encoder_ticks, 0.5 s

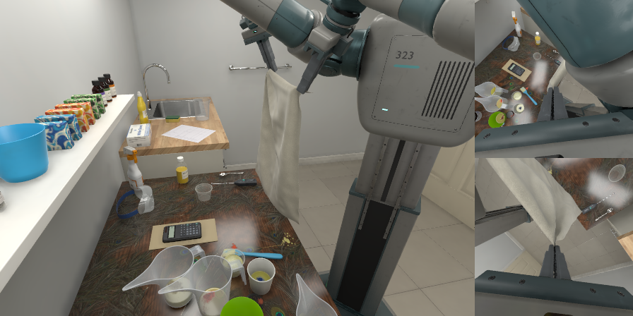R joints -56 147 -123 135 40 65 17, -57 -491 1369, -29 29 -91, -11 -96 -27, 3. L joints 95 -15 -68 117 97 -77 39, 204 -268 1369, -27 -43 -86, -96 15 22, 3. Torso joints 932. Camera 862 -38 1508, -73 -50 -46, -56 83 0
1414,3716,644,3581,2507,2785,2242,3,3125,1874,1273,3374,3152,1176,2489,3,932

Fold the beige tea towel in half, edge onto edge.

1414,3714,640,3580,2501,2785,2242,0,3126,1874,1275,3373,3155,1174,2489,5,932
